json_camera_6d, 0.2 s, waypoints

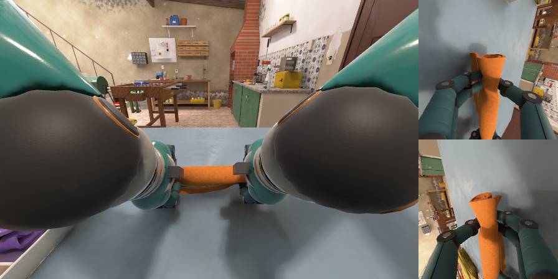R 81 75 316, 1 30 95, 0 95 -30, 12, tips 0 -15 145, 12 14 146, -12 14 146. L -77 78 309, 1 29 96, 1 -96 29, 17, tips 0 17 144, 12 -17 146, -12 -17 146. Base. Head 0 24. Camera 250, 0 -91 -41
{"right": {"position": [0.081, 0.075, 0.316], "rotation": [1.000, 0.000, -0.009, -0.003, 0.954, -0.299], "gripper": 0.012, "thumb": [0.000, -0.015, 0.145], "index": [0.012, 0.014, 0.146], "middle": [-0.012, 0.014, 0.146]}, "left": {"position": [-0.077, 0.078, 0.309], "rotation": [-1.000, -0.004, 0.007, 0.005, -0.957, 0.290], "gripper": 0.017, "thumb": [0.000, 0.017, 0.144], "index": [0.012, -0.017, 0.146], "middle": [-0.012, -0.017, 0.146]}, "base": [0.000, 0.000, 0.000], "head": [0.000, 0.422]}

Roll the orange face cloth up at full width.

{"right": {"position": [0.081, 0.083, 0.312], "rotation": [1.000, 0.007, -0.007, -0.009, 0.958, -0.286], "gripper": 0.000, "thumb": [0.000, -0.010, 0.143], "index": [0.012, 0.011, 0.145], "middle": [-0.012, 0.012, 0.146]}, "left": {"position": [-0.077, 0.085, 0.305], "rotation": [-1.000, -0.003, 0.006, 0.004, -0.960, 0.278], "gripper": 0.002, "thumb": [0.000, 0.015, 0.143], "index": [0.012, -0.015, 0.145], "middle": [-0.012, -0.014, 0.145]}, "base": [0.000, 0.000, 0.000], "head": [0.000, 0.421]}
